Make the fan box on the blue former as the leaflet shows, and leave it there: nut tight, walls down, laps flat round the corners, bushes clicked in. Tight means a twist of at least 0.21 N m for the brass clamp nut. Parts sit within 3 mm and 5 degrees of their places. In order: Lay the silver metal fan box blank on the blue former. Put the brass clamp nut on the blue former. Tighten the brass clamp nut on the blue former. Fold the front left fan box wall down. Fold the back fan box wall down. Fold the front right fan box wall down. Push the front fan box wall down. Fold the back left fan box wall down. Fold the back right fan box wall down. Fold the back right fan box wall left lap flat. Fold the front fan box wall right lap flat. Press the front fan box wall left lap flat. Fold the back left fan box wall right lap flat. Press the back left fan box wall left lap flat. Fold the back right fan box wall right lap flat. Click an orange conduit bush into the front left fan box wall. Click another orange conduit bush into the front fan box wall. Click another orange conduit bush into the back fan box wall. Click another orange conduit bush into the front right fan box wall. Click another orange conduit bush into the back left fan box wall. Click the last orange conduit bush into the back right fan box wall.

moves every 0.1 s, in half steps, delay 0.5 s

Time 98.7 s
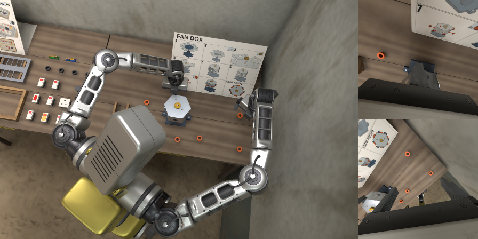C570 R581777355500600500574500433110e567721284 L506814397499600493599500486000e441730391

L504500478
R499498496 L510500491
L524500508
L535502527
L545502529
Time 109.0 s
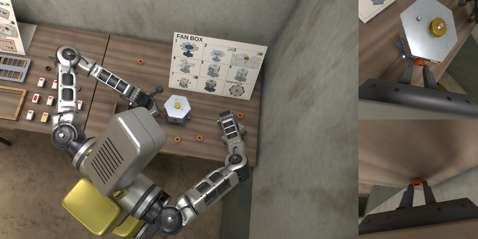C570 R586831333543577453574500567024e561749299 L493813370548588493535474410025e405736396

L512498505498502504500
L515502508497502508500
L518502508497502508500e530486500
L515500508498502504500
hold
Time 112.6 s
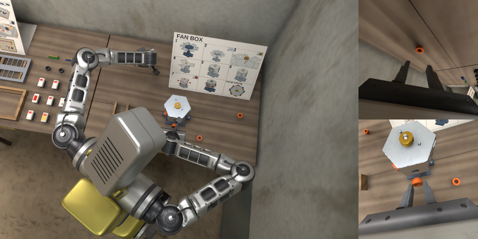C570 R506812354508582557599501484024e565752292 L462818451470580553412499452042e420739397

R504504513 L501508501504500502500
R506508524 L500518503510500505500
R504508526 L499532501515500508500
R503506521 L497538503519500510500
R504502513 L497538503519502510500e520546495
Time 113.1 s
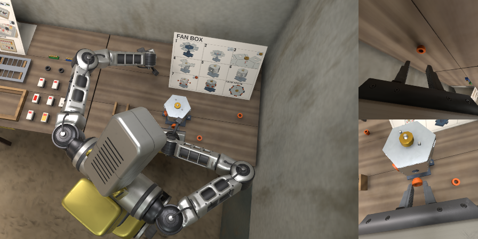C570 R506812354509582557599500484024e565753292 L462819452471579554411500454042e419742397

R501498507 L498530504515500508500
R501494504 L499520501510500505500
R501492504 L500510500507500502500
R501492504 L500506500
R501492507499500499500
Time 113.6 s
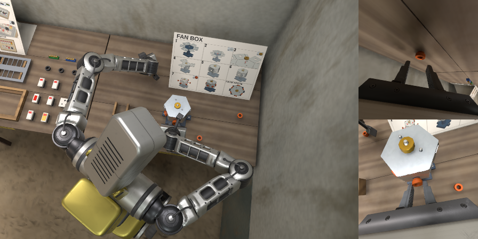C570 R507814359509582557599500484024e564753294 L461826453467570563411500454042e423746396

R501494510497500500500
R502498514496500501500
R503500516493500501500
R503502519492500500500
R503500519496500501500
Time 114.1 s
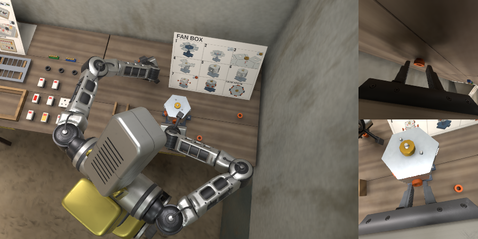C570 R507813360508582556599500485024e564753294 L461830453465564568411501454042e426752395

hold
hold
hold
hold
hold
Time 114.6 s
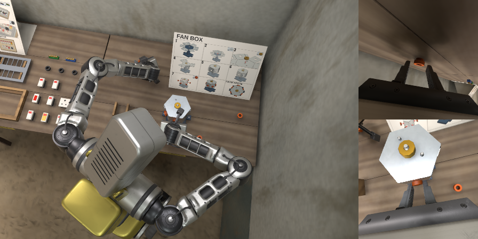C570 R507813361508587549599500484024e563751296 L461830453465564568411501454042e426752395

L500504503
hold
hold
hold
R502498509 L500502503499500501460
R501498504504500499518 L500502503499500501460
R500498503 L501502501500500500467
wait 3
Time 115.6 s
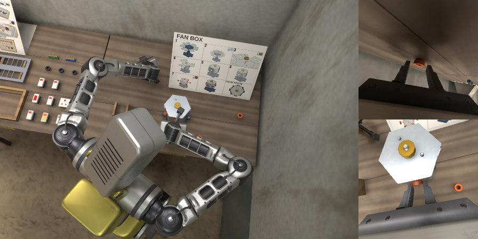C570 R507813361507587548599500484024e563751297 L461830453465564568411501454042e426752395

hold
R499498493499498501500 L502492493
R498494486497494500500 L507480483496504498500
R500488476492480500500 L521462463491510492500
R502484469483464499500 L539450438480516486500
R505484466472442498500e517440480 L561450416466526480500
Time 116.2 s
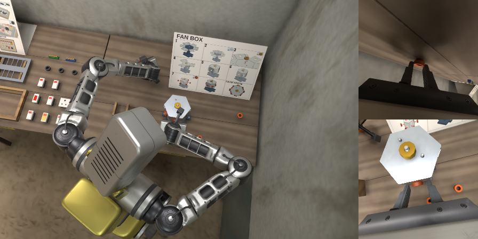C570 R507813361508586550599500484042e563751296 L461831453465564568411500454024e426752395

R513486467463424495500 L582454403453536475500
R526490472462416488500 L596464398442544471500
R537496475463414482500 L608470401432548469500
R547500477465410475500 L613476407425550473500
R556504482468408470500 L613482413418550477500
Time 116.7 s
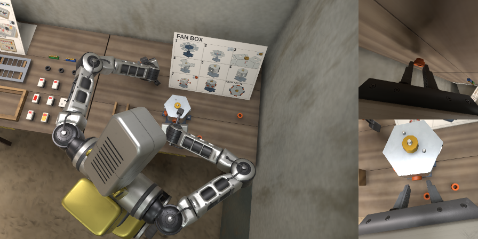C570 R507811357501590544600499499042e565747293 L466824445473571565408502460024e421746397

R566510487474408467500 L607486418419546481500
R568518493481412464500e483482523 L588492430430538488500
R570524497487416461500e485482519 L570498440442530495500
R562530501494422463500 L548502455460520498500
R554538503499430469500 L527506468477510499500
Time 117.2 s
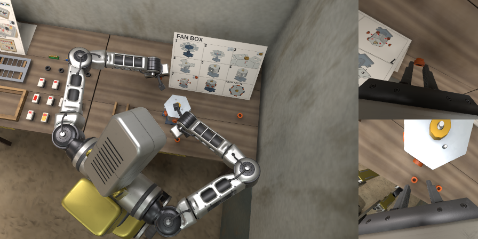C570 R515809349494599508573499568042e565736293 L491814420512597520401513494024e416740397

R535534503501452477500 L509504486492504500500
R520526501502474487500 L502502496
R507514502500490494500
hold
R500500500500500500500
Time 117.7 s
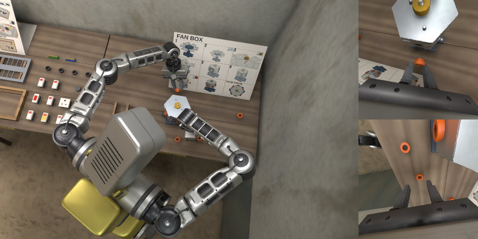C570 R532814347527596499503500600042e562732298 L512813402517589458404525515024e440751392

hold
hold
hold
hold
hold
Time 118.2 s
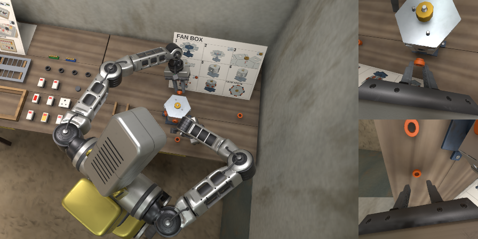C570 R538820348537593508478501598042e561734299 L513813400517587454405526515024e442752390

L500498500
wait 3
R501508501502500496500 L499502484
R503518500502500490500 L499506472
R504532499504500483500 L497508473
R506540500505500479500 L498506480
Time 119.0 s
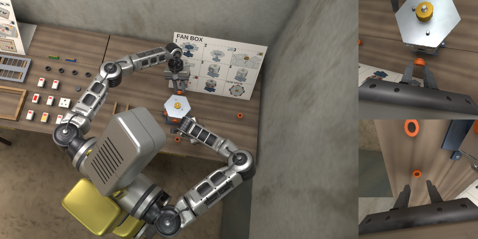C570 R538820348536593508478500598042e562734298 L513813400517588455405526515024e442752390

R504538502505500479500 L499502487
R504530502504500483500 L499498493
R501520501503500489500 L499494496
R503512500502500493500 L499492496
L496492496
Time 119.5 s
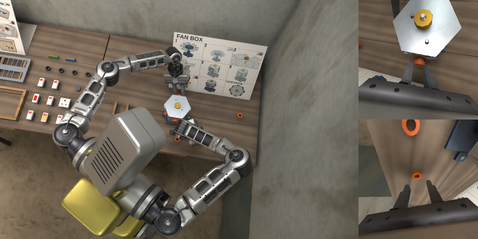C570 R538825348545589510478500598042e560736301 L513814396517588455405526515024e439752392

L496494496
L498496491503500500500
L496498487506498500500
L498502483508498500500
L498504480510500499500
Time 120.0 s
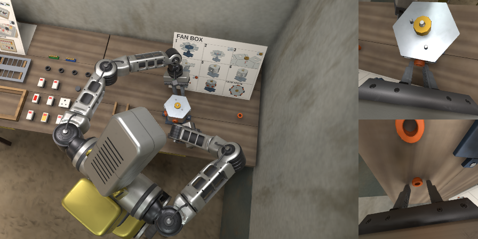C570 R539831348555583512478500598042e555742307 L513813394517588455405526515024e438752392

L497504479
L498502480
hold
hold
hold
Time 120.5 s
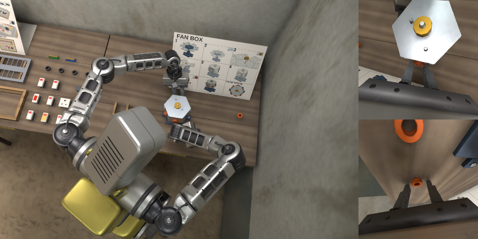C570 R539831348555583512478500598042e555742307 L513813394519590462404526514024e435751393

L498500483
R497498497
hold
hold
hold
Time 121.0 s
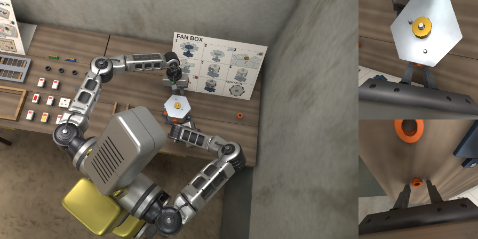C570 R539831348555583512478500598042e555742307 L513814393519591464405526515024e433750394

R500498497500500500460 L499500490
R500498497500500500460 L499500496496502501518
R499500499500500500473
R500500500 L500500497
hold
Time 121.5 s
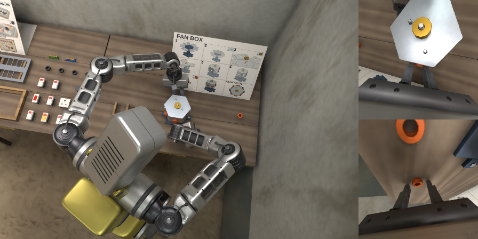C570 R539831348555583512478500598042e555742307 L513814393519591464405526515024e433750394

hold
hold
hold
R500500500
L499500499
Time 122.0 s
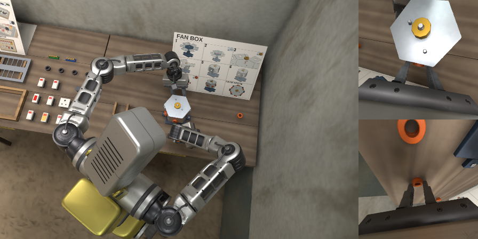C570 R539831348555583512478500598024e555742307 L513813393519591462405526515042e434751393

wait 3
R499496501500502506500 L501496504
R497488500498508513500 L502490511
R496480498496520528500 L499468520506502500500
R493474498495532545500 L492446521510504502500
R489466499498542561500 L481416506517508501500
R484460503503548572500 L474400480523514501500
R482450510510552577500 L468400446527516503500e460422506
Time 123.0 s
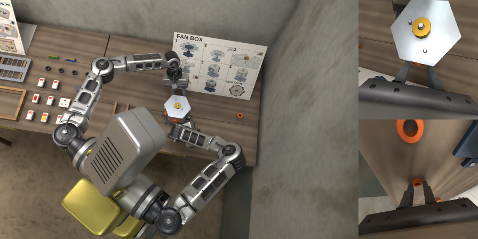C570 R539830348552584511480500598024e555741306 L513813394518591462405526515042e434751393

R483444517517552576500 L468418413528516504500
R481446530526550574500 L476454390530516503500
R478454541530550570500 L487492377531516502500
R476474548529544557500e513538448 L501536378531514502500
R476496548527534543500e505536469 L514570386530514500500
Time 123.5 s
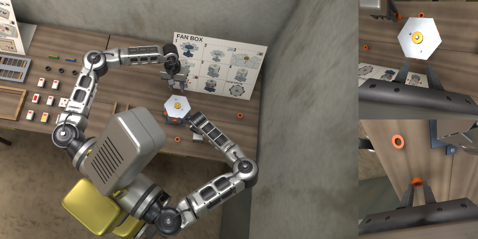C570 R536821348506600500515500599024e566740293 L508794393515595474406522526042e430740395

R479508537518522527500e499534487 L521596403528514499500
R486510520510512515500e497524497 L526608421527512497500
R491508508 L523606442524510497500
R497504503 L518594460519508497500
L513568478511506498500
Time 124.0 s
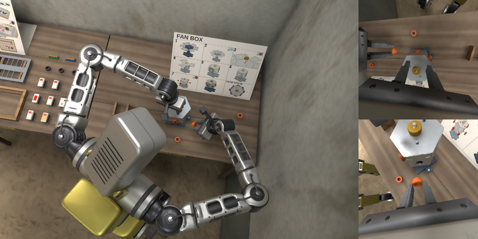C570 R530810358454583532556500583024e573748273 L505790364511599501411510544042e431727393

L506542489
L503518497501500499500
L500504500501500499500
hold
hold
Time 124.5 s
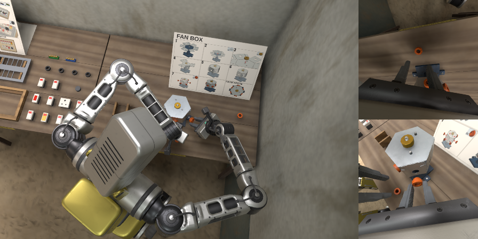C570 R528812362449575541563500578024e573753272 L510817347514597522415500553042e455735384

R488504508 L500508500503500497500
R479508516 L500518503509500495500
R479508516 L501532504515500492500
R485506513 L501540504518500490500
R490502509 L503538503516500488500
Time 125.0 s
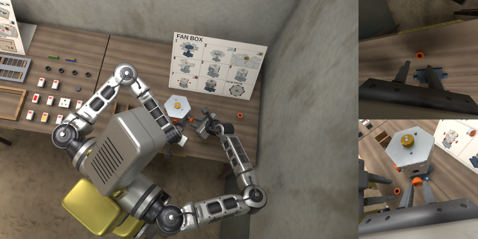C570 R528812362449576541563500578024e573753272 L511820346515596523416500554042e458738382

R494500505 L501530504515500490500
R497494503 L500518503510500493500
R497490503 L500510500504500496500
R497492503
R496494504 L500502500
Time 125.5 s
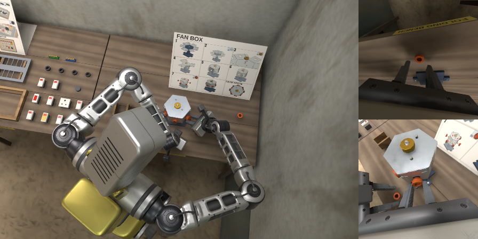C570 R524813366449576541563500578024e572754276 L511827347521592534416500554042e462741379

R493496507499500499500
R490498509497500494500
R487500509496500493500
R484502512493500493500
R484502512496500496500
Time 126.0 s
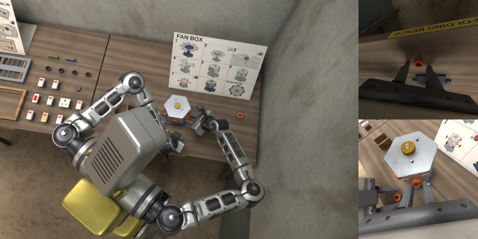C570 R523813366449576541563500578024e572753277 L512831347525589539416500554042e464745377

hold
hold
hold
R494498505 L499500501500500500460
R497498503501500501518 L499500501500500500460
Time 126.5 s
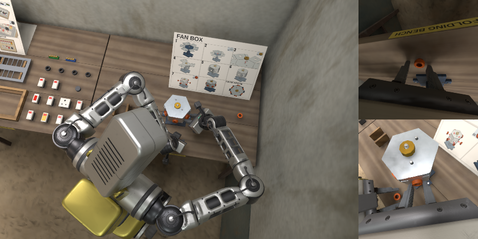C570 R522813367454581537563500578024e571751280 L512831347525589539416500554042e464745377

R499498501 L499500501500500500460
L500500500500500500490
L500500500501500499490
L500500500500500500490
hold
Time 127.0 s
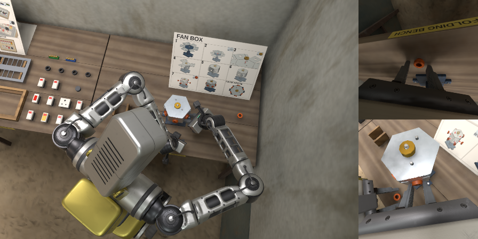C570 R522813367455581537563500578024e571751281 L511831347525589539416500554028e464745377

L500500500500500500500
hold
L500500500
hold
hold
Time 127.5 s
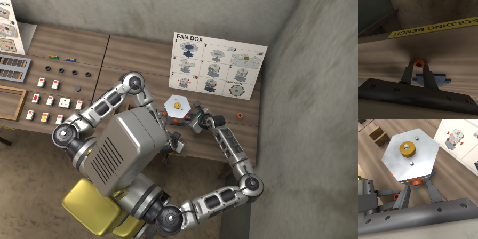C570 R522813367454581537563500578042e571751281 L511831347525589539416500554025e464745377

R503498497 L494494500497496503500
R512494492500500500500 L487486501490488507500
R533488489497496497500 L467478502475470511500
R556482488493490490500 L449472503461452516500
R588482494486478478500 L426468510445436517500
R612488502479464465500 L410464519434428513500e365496575
R620496511476452455500 L405462534433428506500e332492570
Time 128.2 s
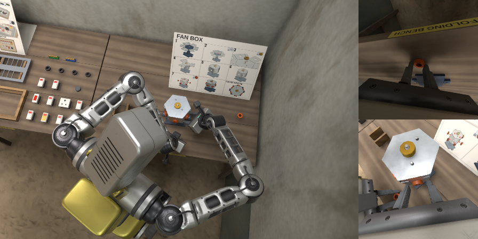C570 R522813367454581537563500578042e571751281 L511830347523589538415500552025e464744377

R619504517475446445500 L411462547436430498500e309500550
R618510521481440434500 L427464568440432490500e296510524
R616512525487436426500 L442464592441434483500
R615516529494434422500 L475468611447438477500
R610520533504434421500 L510476622453440472500
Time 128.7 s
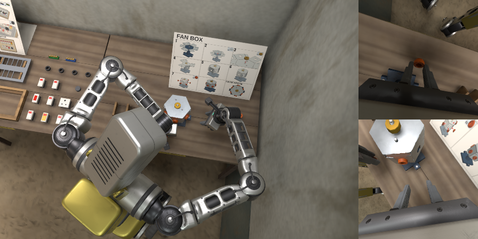C570 R544809365466592519546499589042e571746282 L493822350501600500400501502025e444743391

R596526532511438428500 L540484614462448472500
R576530531516446440500 L559496593472458474500
R550528525515460457500 L556504560483470481500
R526524514510476475500 L541508531491482490500
R509516508506488489500 L523504511
